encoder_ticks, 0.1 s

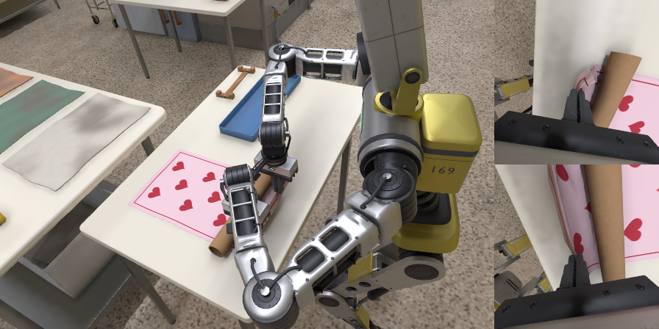R joints 92 8 -97 108 -89 83 25, 318 40 872, -2 0 -100, 96 -27 -2, 2. L joints 77 54 -82 122 83 -93 -39, 362 196 870, -2 1 -100, 96 -27 -2, 2. Torso joints 356. Base. Camera 137 688 1668, 27 -65 -71, -96 -25 -13
3094,2141,940,3271,1030,2987,2329,2,2925,2667,1118,3439,2994,993,1609,2,356,0,0,2048

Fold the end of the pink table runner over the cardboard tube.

3096,2160,961,3250,1062,2995,2287,0,2944,2639,1129,3392,3034,962,1593,0,356,0,0,2048
